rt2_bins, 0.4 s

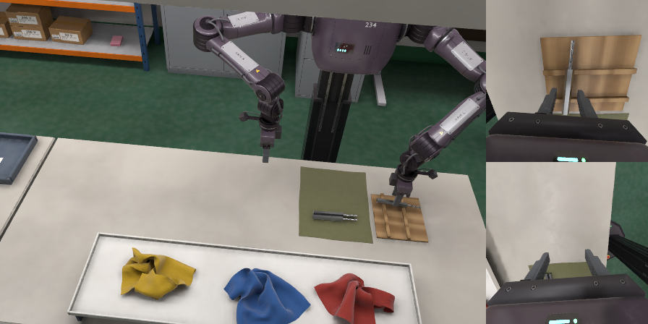R 378 -269 1003, 0 0 -100, -100 0 0, 70. L 411 220 854, 0 0 -100, 99 -11 0, 40. Base. Camera 1524 -283 2130, -69 -4 -72, -9 100 3

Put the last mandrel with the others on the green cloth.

0 128 128 128 128 128 128 93 130 127 113 128 127 128 181 128 128 128
